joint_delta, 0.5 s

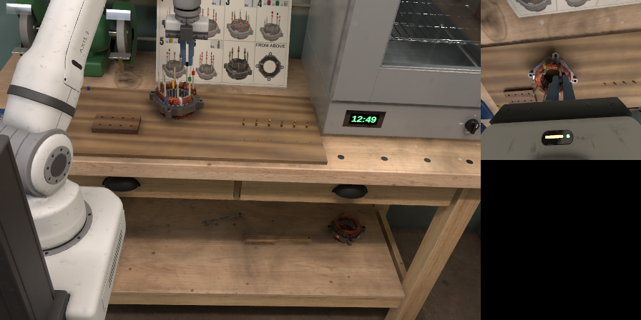R joints 21 39 84 0 57 -22, 632 -219 154, 0 0 -100, 2 -100 0, 8. Torso joints 569. Base. Camera -548 -306 767, 77 -6 -63, -1 -100 7

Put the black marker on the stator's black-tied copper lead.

R499505509499482501515
